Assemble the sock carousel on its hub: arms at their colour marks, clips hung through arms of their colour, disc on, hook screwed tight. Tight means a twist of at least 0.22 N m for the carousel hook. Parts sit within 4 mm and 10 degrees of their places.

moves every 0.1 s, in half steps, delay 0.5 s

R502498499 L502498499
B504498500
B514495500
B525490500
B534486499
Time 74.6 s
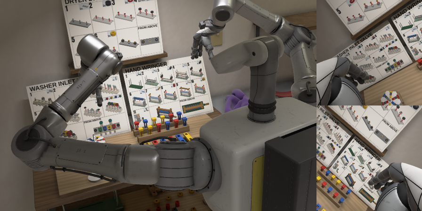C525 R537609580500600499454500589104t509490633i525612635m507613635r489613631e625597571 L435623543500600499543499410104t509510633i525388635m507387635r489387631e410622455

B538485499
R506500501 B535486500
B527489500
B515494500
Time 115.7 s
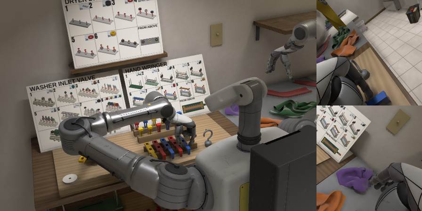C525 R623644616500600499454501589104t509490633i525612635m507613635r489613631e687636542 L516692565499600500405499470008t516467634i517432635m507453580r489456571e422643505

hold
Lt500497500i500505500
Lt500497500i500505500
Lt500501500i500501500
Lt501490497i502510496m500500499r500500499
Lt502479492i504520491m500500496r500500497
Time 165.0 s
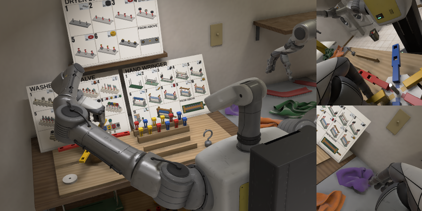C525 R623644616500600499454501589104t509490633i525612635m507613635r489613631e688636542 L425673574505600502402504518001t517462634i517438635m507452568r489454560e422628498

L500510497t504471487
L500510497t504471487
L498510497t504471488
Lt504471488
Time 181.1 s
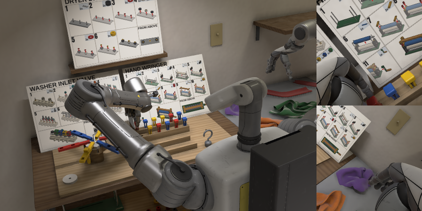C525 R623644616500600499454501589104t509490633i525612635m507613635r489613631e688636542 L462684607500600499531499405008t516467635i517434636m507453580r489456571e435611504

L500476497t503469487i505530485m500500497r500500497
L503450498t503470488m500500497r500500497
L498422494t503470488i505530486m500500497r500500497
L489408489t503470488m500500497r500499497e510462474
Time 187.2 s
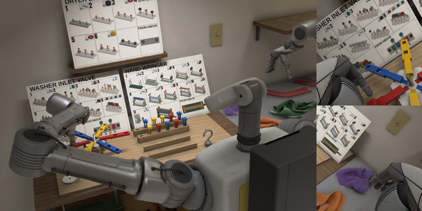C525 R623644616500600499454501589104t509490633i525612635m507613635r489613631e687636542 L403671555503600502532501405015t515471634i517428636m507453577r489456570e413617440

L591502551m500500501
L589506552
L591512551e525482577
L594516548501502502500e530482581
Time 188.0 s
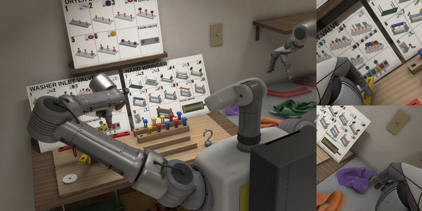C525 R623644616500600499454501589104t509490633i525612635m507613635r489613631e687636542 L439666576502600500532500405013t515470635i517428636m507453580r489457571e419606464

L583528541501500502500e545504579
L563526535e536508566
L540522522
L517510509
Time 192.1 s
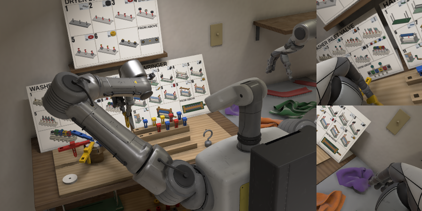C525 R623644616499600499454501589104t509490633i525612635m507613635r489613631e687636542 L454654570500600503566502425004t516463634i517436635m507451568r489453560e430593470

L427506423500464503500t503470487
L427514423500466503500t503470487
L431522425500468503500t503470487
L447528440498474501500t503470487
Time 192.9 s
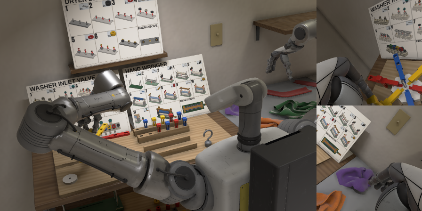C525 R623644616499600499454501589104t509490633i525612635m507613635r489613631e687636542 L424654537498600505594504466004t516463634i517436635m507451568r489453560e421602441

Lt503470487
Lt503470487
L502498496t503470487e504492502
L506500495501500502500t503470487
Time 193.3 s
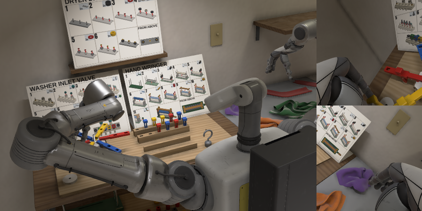C525 R623644616500600499454501589104t509490633i525612635m507613635r489613631e687636542 L416659528497600504598504479004t516463634i517436635m507451568r489453560e418608435

L506504495t503470487
L502508496t503470487
L499510498t503470487
L499510498502500499500t503470487
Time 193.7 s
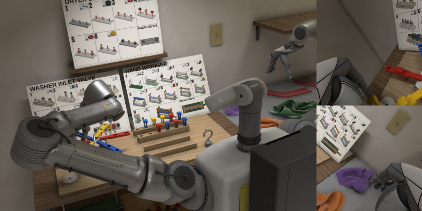C525 R623644616500600499454501589104t509490633i525612635m507613635r489613631e687636542 L416660528497600504598504480004t516463634i517436635m507451568r489453560e418607435

L500510497t503470487
L502508496t503470487
L502504496t503470487
L500502497t503470487
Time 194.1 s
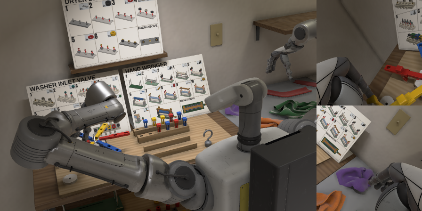C525 R623644616500600499454501589104t509490633i525612635m507613635r489613631e687636542 L417661528496600504598505480004t516463634i517436635m507451568r489453560e419607435

Lt503470487
Lt503470487
L499502498t503470487
L499524498t503470487
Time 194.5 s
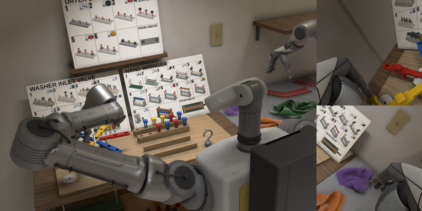C525 R623644616500600499454501589104t509490633i525612635m507613635r489613631e687636542 L417663528496600505598505480004t516463634i517436635m507451568r489453560e418608435

L500546500t503470487
L500548500t503470487
L499534498t503470487
L500522497t503470487
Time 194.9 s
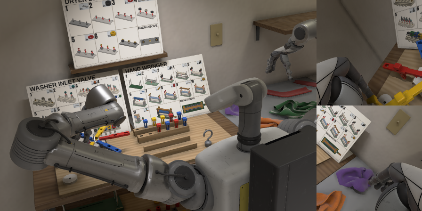C525 R623644616500600499454501589104t509490633i525612635m507613635r489613631e687636542 L417663528496600505598505480004t516463634i517436635m507451568r489453560e418608435

L502512496t502477491i504523491
L502506496t500492498i501508498
Lt500501500i500499500
hold
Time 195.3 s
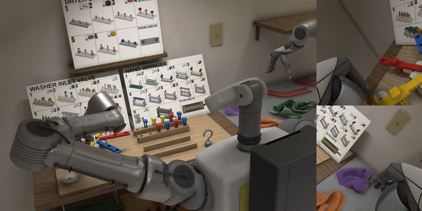C525 R623644616500600499454501589104t509490633i525612635m507613635r489613631e687636542 L417671528496600504598505480004t516463634i517436635m507451568r489453560e417610437

hold
Lt500501500i500500499
Lt500502500i500498500
Lt499506500i499494500m500501503r500501503
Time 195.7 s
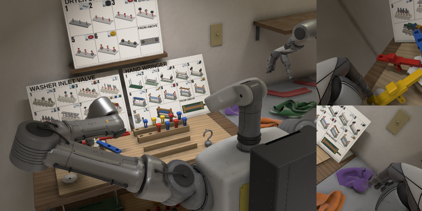C525 R623644616500600499454501589104t509490633i525612635m507613635r489613631e687636542 L417674528496600505598505480004t516463634i517435636m507451568r489453560e416611437

Lm500501505r500503506
Lt500503500i500498500m500501508r500503507
L499494498m500500505r500502506
L503474500i500501500m499499504r500500505
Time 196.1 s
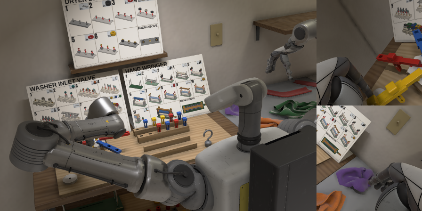C525 R623644616500600499454501589104t509490633i525612635m507613635r489613631e687636542 L417674528496600505598505480007t516466634i517433635m507451568r489453560e416611437

L510456510500504500500m499500502r500500503e512476509
L531462542499516498500m500500502e516464536
L548476574499526498500m500500502e516462566
L556492591497532500500m500500502e516468582
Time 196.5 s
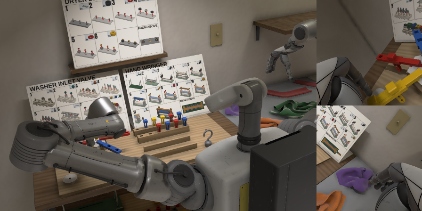C525 R623644616500600499454501589104t509490633i525612635m507613635r489613631e687636542 L417674528496600505598505480015t515471634i516428636m507453573r489456566e416611437

L556502594499534498500m500500502e517474583
L558508590499534498500m500500502
L560510585502534499500
L562514586502534499500m500500501
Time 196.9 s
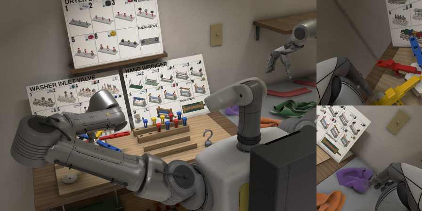C525 R623644616500600499454501589104t509490633i525612635m507613635r489613631e687636542 L420668532497600505597504475015t515471634i516428636m507453577r489456571e418606440

L562516589502534499500e521498585
L563516590500534500500e524498583
L561512587499534498500e525504580
L556510588500534497500e524510575
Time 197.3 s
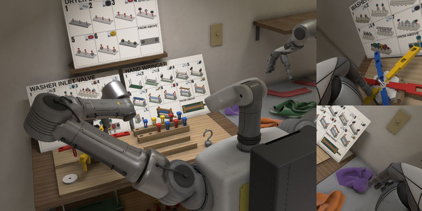C525 R623644616500600499454501589104t509490633i525612635m507613635r489613631e687636542 L433668552498600502588502452015t515471634i516428636m507453579r489457571e422600458

L552510589502534499500e525514574
L552514589502534499500e527520576
L554514588502534499500e528524575
L556516588500534500500e532528576
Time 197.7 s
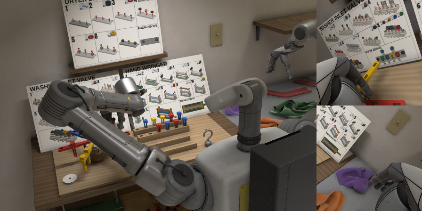C525 R623644616500600499454501589104t509490633i525612635m507613635r489613631e687636542 L446671571499600501574502432014t515471634i516428636m507453580r489457571e427599475

L557516585500532500500e535530574
L545512567502526499500e529526559
L529508543503518500500
L513504520
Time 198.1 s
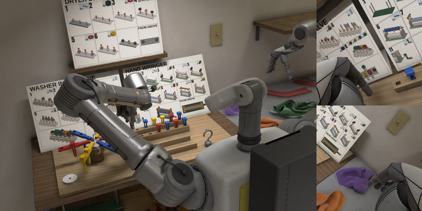C525 R623644616500600499454501589104t509490633i525612635m507613635r489613631e687636542 L458674591500600500554500416014t515471634i516428636m507453580r489457571e433601492

hold
L499500498502502499500
hold
hold
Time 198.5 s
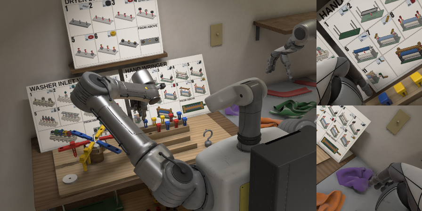C525 R623644616500600499454501589104t509490633i525612635m507613635r489613631e687636542 L470677609500600498534498406014t515471634i516428636m507453580r489457571e441606506

L499512496
L499524493502498499500
L499524493
L498518494
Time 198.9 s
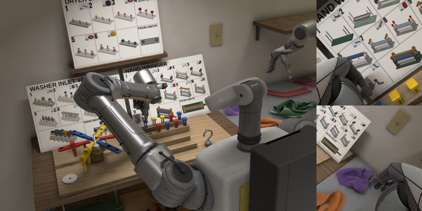C525 R623644616500600499454501589104t509490633i525612635m507613635r489613631e687636542 L472678612499600499530499405014t515471634i516428636m507453580r489457571e442607508

L501512494
L501508494
hold
hold
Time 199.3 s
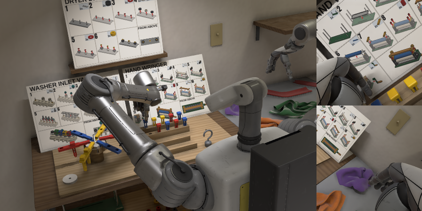C525 R623644616499600499454501589104t509490633i525612635m507613635r489613631e687636542 L472681611500600499530499405014t515471634i516428636m507453580r489457571e441609509

Lt500498500i500502500
L500498497t501495500i500505500
Lt501495500i500506500
Lt501495500i501506500
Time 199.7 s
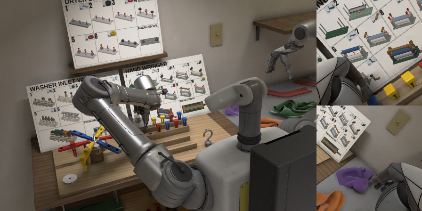C525 R623644616500600499454501589104t509490633i525612635m507613635r489613631e687636542 L472684611500600500531500405014t515471634i516428636m507453580r489457571e440610509

Lt501496500i501506500
Lt500499499i500502499
Lt501488496i502513495m500500498r500500499
Lt502477491i504523490m500500496r500500497
L500494497t503469487i505529486
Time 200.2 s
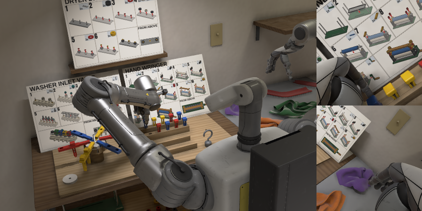C525 R623644616500600499454501589104t509490633i525612635m507613635r489613631e687636542 L472684611500600500531500405008t516467634i516432636m507453580r489457571e440610509

L499474496t503470488i505528487m500500497r500500497
L499448493t503471488m500500497r500500497e511474489
L497420487500502500500t503472488m500500497r500500497e511462479
L491404479498506501500t503472488i504529486m500500497r500500497e505458468
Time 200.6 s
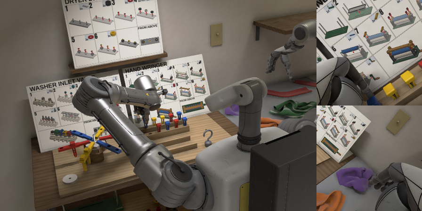C525 R623644616500600499454501589104t509490633i525612635m507613635r489613631e687636542 L472684611500600500531500405005t516466634i517435635m507453580r489456571e440610509

L478414459498518501500t503472488m500500497r500499497
L466434440500528500500t503472488m500500497r500499497
L459454425500534500500t503472488m500500497
L461466418501536502500t503472488m500500497r500499498
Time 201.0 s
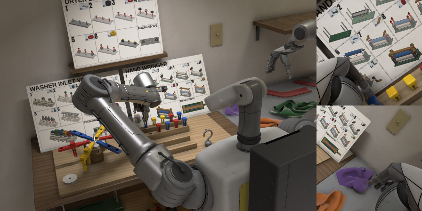C525 R623644616500600499454501589104t509490633i525612635m507613635r489613631e687636542 L472679610500600500531500405003t516464634i519436635m507452575r489456567e441607508

L466478418500538503500t503472488m500499498
L467486416498538501500t503472488m500499498r500499499e458510421
L464490416498538501500t503472488r500499499
L460492414500538500500t503472488
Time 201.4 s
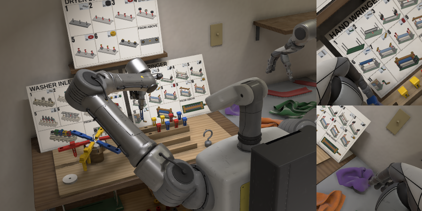C525 R623644616499600499454501589104t509490633i525612635m507613635r489613631e687636542 L468661603499600500519500402003t516464634i517436635m507452571r489456563e436601496

L459498418499538498500t503472488
L460502420497536500500t503472488
L459504418498536501500t503472488
L454504416498538501500t503472488
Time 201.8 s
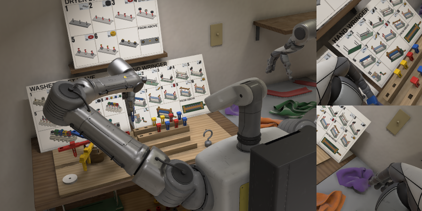C525 R623644616499600499454501589104t509490633i525612635m507613635r489613631e687636542 L460656586497600501492501400004t516464634i517436635m507451568r489454561e425602477

L453506417500538500500t503472488e485528436
L457506422499536498500t503472488e491522443
L469508438497528500500t503472488
L479508458497520500500t504472488
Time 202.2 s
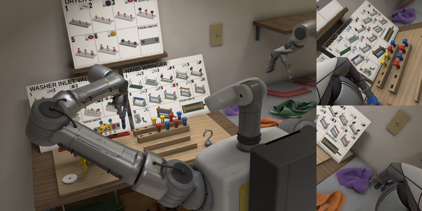C525 R623644616499600499454501589104t509490633i525612635m507613635r489613631e688636542 L452655569497600502465501406004t516464634i517436635m507451567r489454560e417608460

L490506477497512500500t504472488
Lt504472488
L500498497500500500500t504472488
Lt504472488
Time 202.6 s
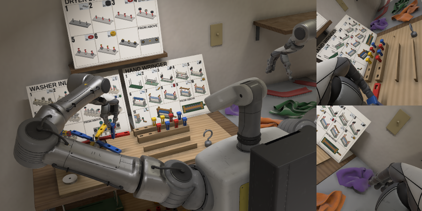C525 R623644616499600499454501589104t509490633i525612635m507613635r489613631e687636542 L443657552497600504441502419004t516464634i517436635m507451567r489454560e414614444

Lt504472488
L499500498498500501500t504472488
L498504501494498502500t504472488
L498508504491494505500t504472488
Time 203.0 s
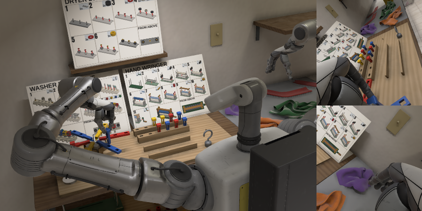C525 R623644616500600499454501589104t509490633i525612635m507613635r489613631e687636542 L440658547498600504433501426004t516464634i517436635m507451567r489454560e413616441

L500510503t504472488
L500510500497498502500t504472488
L500512497t504472488
L500512497t504472488
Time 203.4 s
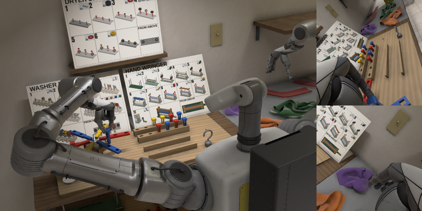C525 R623644616500600499454501589104t509490633i525612635m507613635r489613631e687636542 L440658547497600503433501425004t516464634i517436635m507451567r489454560e413616441

L499510498t504472488
L500508500t504472488
L502506499t504472488
L500502497t504472488
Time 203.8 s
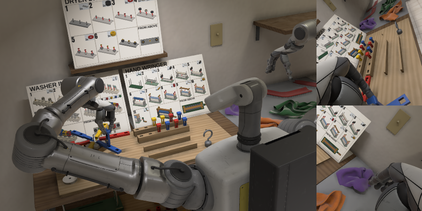C525 R623644616500600499454501589104t509490633i525612635m507613635r489613631e687636542 L440660548495600499436496424004t516464634i517436635m507451567r489454560e413615443

Lt504472488
Lt504472488
L500502497t504472488
L499522498t504472488
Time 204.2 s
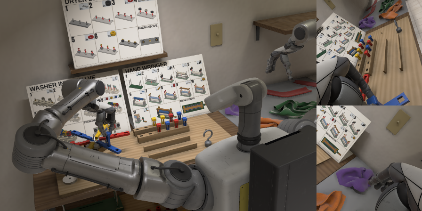C525 R623644616500600499454501589104t509490633i525612635m507613635r489613631e687636542 L440662548495600498436495424004t516464634i517436635m507451567r489454560e413616444

L499544498t504472488
L499548498502500499500t504472488
L496536498t504472488
L498522497t504472488
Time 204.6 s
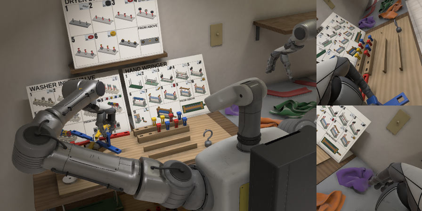C525 R623644616500600499454501589104t509490633i525612635m507613635r489613631e687636542 L440663548495600498436495424004t516464634i517436635m507451567r489454560e413616444

L498512497t503477491i504523490
Lt501491497i501509497
L499500498t500501500i499500500
Li499500500
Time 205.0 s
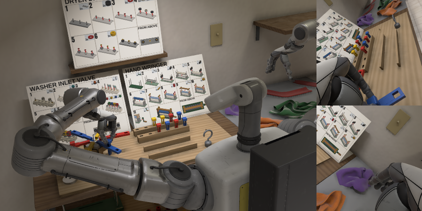C525 R623644616500600499454501589104t509490633i525612635m507613635r489613631e687636542 L440671548495600499436496424004t516464634i517436635m507451567r489454560e412618444

Li500499500
Lt500500499
Lt500502500i500498500
Lt499505500i499496499m500500502r500501503
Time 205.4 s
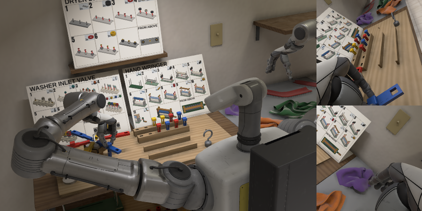C525 R623644616500600499454501589104t509490633i525612635m507613635r489613631e687636542 L439674548495600499436496424005t516464634i518435635m507451567r489454560e411619444

Li499495500m500503505r500501506
Li499497500m500500506r500501506
L500496497m500502505r500501506
L503476498t500500501m500500507r500501505e505488503
